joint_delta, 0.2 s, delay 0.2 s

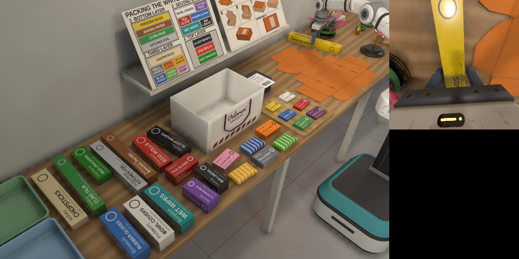R joints 112 74 36 0 71 144, -216 -702 34, 0 0 -100, 97 24 1, 58. Torso joints 481. Base. Camera 1588 309 986, -49 -58 -65, -77 64 0

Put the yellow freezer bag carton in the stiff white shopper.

R500495511498489501480
